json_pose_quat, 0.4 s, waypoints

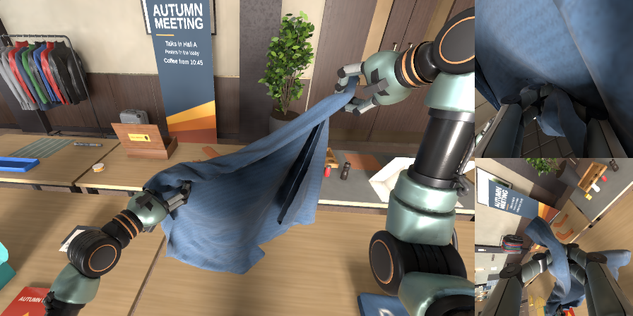R 644 -165 1564, 80 33 -49, -26 -55 -79, 0, tips 0 -6 143, 12 8 144, -12 8 145. L 586 196 1352, 89 -45 8, 42 88 24, 0, tips 0 5 142, 12 -8 145, -12 -7 145. Base. Head 6 32. Camera 144 10 1700, 85 8 -53, 10 -100 0
{"right": {"position": [0.644, -0.165, 1.564], "rotation": [0.350, -0.804, 0.317, -0.361], "gripper": 0.000, "thumb": [0.000, -0.006, 0.143], "index": [0.012, 0.008, 0.144], "middle": [-0.012, 0.008, 0.145]}, "left": {"position": [0.586, 0.196, 1.352], "rotation": [0.732, 0.236, 0.634, -0.080], "gripper": 0.000, "thumb": [0.000, 0.005, 0.142], "index": [0.012, -0.008, 0.145], "middle": [-0.012, -0.007, 0.145]}, "base": [0.000, 0.000, 0.000], "head": [0.099, 0.551]}

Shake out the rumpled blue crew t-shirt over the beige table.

{"right": {"position": [0.635, -0.186, 1.560], "rotation": [0.364, -0.788, 0.304, -0.392], "thumb": [0.000, 0.012, 0.132], "index": [0.012, -0.008, 0.137], "middle": [-0.012, -0.008, 0.137]}, "left": {"position": [0.590, 0.208, 1.404], "rotation": [0.729, 0.267, 0.630, 0.017], "thumb": [0.000, -0.013, 0.132], "index": [0.012, 0.008, 0.137], "middle": [-0.012, 0.008, 0.138]}}
